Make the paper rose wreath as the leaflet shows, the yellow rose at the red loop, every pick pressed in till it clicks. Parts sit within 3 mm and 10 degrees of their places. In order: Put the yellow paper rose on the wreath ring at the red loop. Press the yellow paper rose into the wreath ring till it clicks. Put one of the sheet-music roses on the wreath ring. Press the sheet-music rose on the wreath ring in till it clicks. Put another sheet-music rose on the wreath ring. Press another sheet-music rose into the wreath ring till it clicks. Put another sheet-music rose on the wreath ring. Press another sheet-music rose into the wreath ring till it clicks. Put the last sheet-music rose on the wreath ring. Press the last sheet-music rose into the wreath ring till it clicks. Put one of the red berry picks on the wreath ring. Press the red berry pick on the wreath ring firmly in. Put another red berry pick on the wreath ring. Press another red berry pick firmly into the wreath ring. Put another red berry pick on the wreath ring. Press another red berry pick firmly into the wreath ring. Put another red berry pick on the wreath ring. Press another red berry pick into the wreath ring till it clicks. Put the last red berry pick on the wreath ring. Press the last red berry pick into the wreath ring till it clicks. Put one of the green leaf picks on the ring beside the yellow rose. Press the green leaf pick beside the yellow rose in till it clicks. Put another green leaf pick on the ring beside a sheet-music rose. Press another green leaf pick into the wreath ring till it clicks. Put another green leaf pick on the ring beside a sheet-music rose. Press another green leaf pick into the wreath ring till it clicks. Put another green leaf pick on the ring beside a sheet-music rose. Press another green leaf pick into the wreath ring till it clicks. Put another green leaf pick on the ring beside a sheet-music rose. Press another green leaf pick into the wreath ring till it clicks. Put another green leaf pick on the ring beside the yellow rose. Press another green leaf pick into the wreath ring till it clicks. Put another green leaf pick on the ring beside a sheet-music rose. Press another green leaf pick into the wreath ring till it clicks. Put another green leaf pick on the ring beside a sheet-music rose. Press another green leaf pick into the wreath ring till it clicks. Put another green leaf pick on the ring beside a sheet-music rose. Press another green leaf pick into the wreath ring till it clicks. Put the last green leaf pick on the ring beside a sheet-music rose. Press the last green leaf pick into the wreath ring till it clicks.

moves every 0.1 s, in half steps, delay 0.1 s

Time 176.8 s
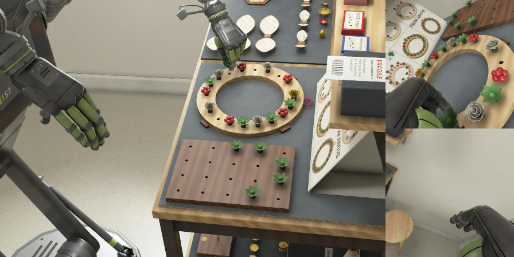C542 R431680451499600500590501457096t515488623i521606624m504606625r487607622l472604602e366683424 L497788630503600496444505583003t515466623i516440624m507456563r490457556l478458551e422704666

hold
L499496498
L499494496
hold
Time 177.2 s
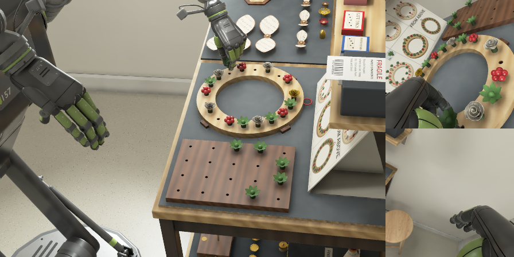C542 R431680451499600500590501457096t515488623i521606624m504606625r487607622l472604602e366683424 L498788630503600496444505583003t515466623i516440624m507456563r490457556l478458551e422704666

hold
hold
L498508501
L500518503
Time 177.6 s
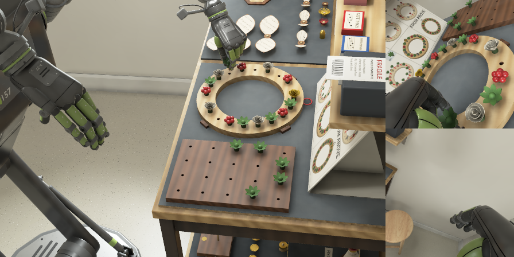C542 R431680451499600500590501457096t515488623i521606624m504606625r487607622l472604602e366683424 L498788630503600496444505583003t515466623i516440624m507456563r490457556l478458551e422704666

L498518501
L500512500
L499506498
L497502500
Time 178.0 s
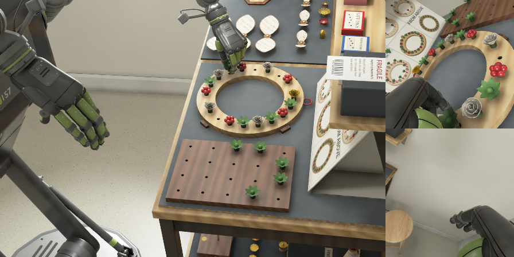C542 R431680451499600500590501457096t515488623i521606624m504606625r487607622l472604602e366683424 L498792630503600496444505583003t515466623i516440624m507456563r490457556l478458551e423706665

L496502498
L497504500
L499502498
hold
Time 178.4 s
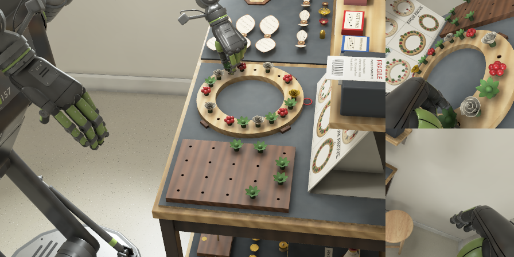C542 R431680451499600500590501457096t515488623i521606624m504606625r487607622l472604602e366683424 L498793630503600496444505583003t515466623i516441624m507456563r490457556l477458551e423706665

L498500497
hold
hold
Lt500495499i501505499
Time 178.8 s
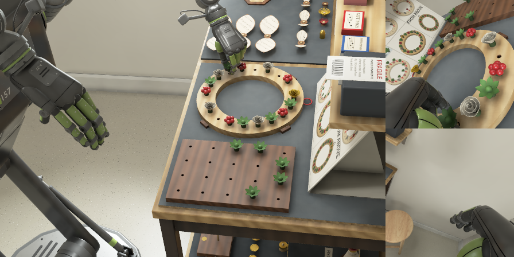C542 R431680451499600500590501457096t515488623i521606624m504606625r487607622l472604602e366683424 L498793630503600496444505583003t515466623i516441624m507456563r490457556l478458551e423706665

Lt500498500i500502500
Lt500501500i500499500
Lt500503500i500497500
Lt500505500i499495500l501500500
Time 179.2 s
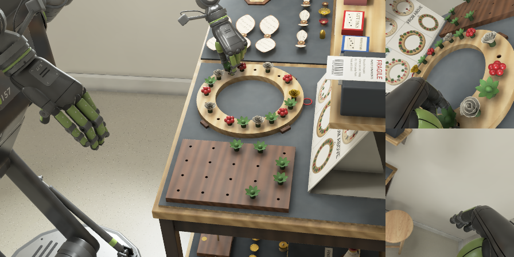C542 R431680451499600500590501457096t515488623i521606624m504606625r487607622l472604602e366683424 L498793630503600496444505583005t515468624i516440624m507456563r491457556l477458551e424706665

Lt500516501i499484501m500499503r500502504l501501504
Li499485501m500501504r500502506l501502505
Lm500502508r500501504l501501504
Lt500505500i500495500m499501508r500503504l501502503
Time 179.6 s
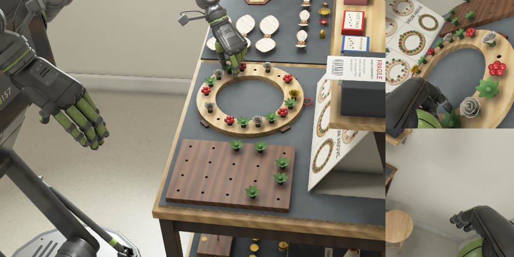C542 R431680451499600500590501457096t515488623i521606624m504606625r487607622l472604602e366683424 L498793630503600496444505583026t515482625i515425625m507456566r490459560l478460555e424706665

Lr500502504l501502503
Lm500499503
Lm500500502l500500502
L497496500r500499501
L499488498r500499501l500499501
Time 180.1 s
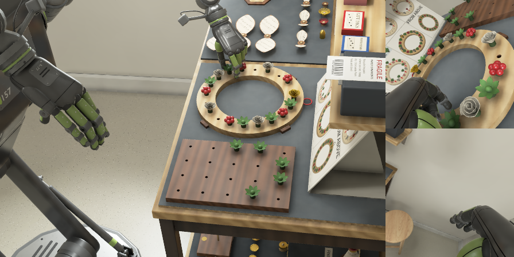C542 R431680451499600500590501457096t515488623i521606624m504606625r487607622l472604602e366683424 L498793630503600496444505583030t515484625i515422625m506456574r490461564l479462558e424706665

L500478500r500499501
L498470501
L495468506l500500501
L482478523
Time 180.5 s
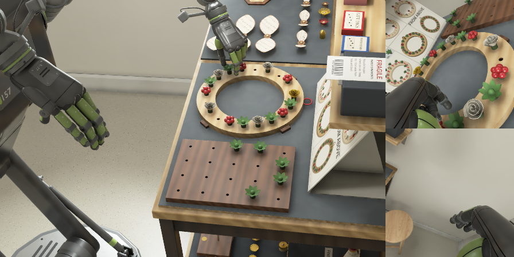C542 R431680451499600500590501457096t515488623i521606624m504606625r487607622l472604602e366683424 L498790630503600496444505583030t515485625i515422625m506457574r491460565l479461559e422705666

L472492537
L477502530
L489506515
L495510503
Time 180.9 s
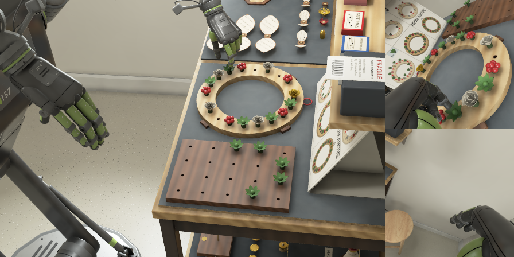C542 R430680452499600500590501457096t515488623i521606624m504606625r487607622l472604602e366683424 L494787636503600496444505583030t515485625i515422625m506457574r490460566l478461560e419701667

L497510500
hold
hold
L497506500
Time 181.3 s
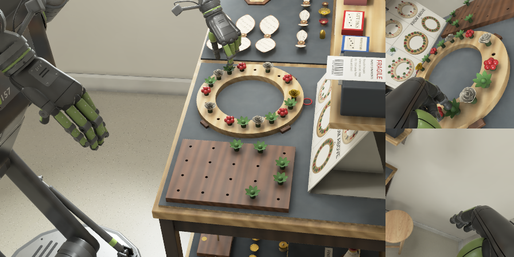C542 R430680451499600500590501457096t515488623i521606624m504606625r487607622l472604602e366683424 L494789637504600495444506583030t515485625i515423625m506457574r490460566l478461560e419701667

Li500498501
L497502500501500502500
L498480497
L501458487501498502500i500498500
L508452455502492499500
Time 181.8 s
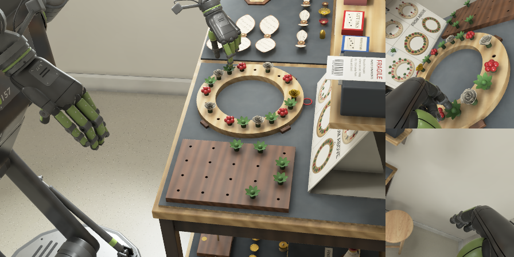C542 R431680452499600500590501457096t515488623i521606624m504606625r487607622l472604602e366683424 L494786636503600495444506583031t515485625i515421626m506457574r490460566l478461560e419701667

L516462421502488499500i500501500
L522478402500488500500i500501500
L526490397500488500500
L526496394500486500500
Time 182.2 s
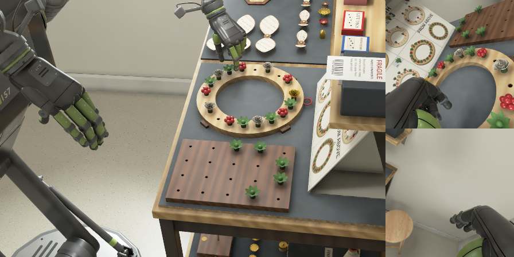C542 R430680451499600500590500457096t515488623i521606624m504606625r487607622l472604602e366683424 L499780616503600496437505577030t515485625i515422626m506457574r490460566l478461560e422703666

L526496394500486500500
L525496395500486500500
L526496397502486499500e551534462
L526496397500486497500e554532455
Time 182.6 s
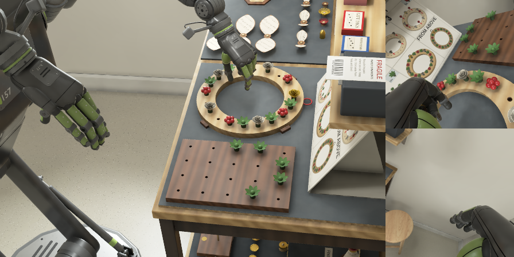C542 R431680452499600500590501457096t515488623i521606624m504606625r487607622l472604602e366683424 L504780596503600496430505571030t515485625i515422626m506457574r490460566l478461560e429710661

L526496397499486498500
L523500396500486500500
L526496394502486499500
L526496397502486499500
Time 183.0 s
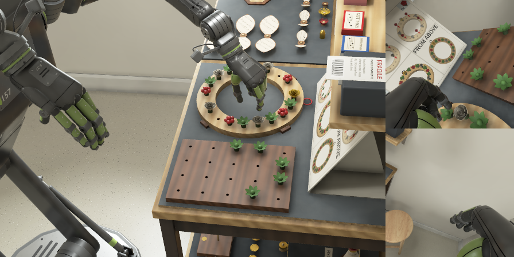C542 R431680451499600500590501457096t515488623i521606624m504606625r487607622l472604602e366683424 L511780573504600497423505564030t515485625i515422626m506457574r490460566l478461560e441718650

L526496397499486498500
L526496397499486498500
L525498395499488498500
L525496395500488497500
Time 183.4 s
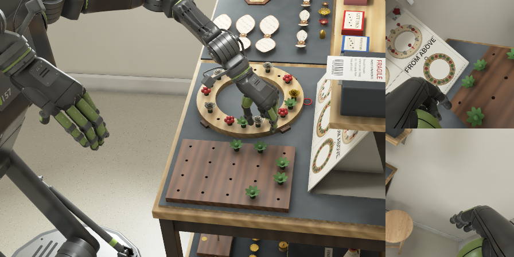C542 R431680451499600500590501457096t515488623i521606624m504606625r487607622l472604602e366683424 L517780550504600497417505556030t515485625i515422626m506457574r490460566l478461560e452725632

L523498396502486499500
L524496398500486500500
L523498404499488498500
L518498424500492497500e510496413
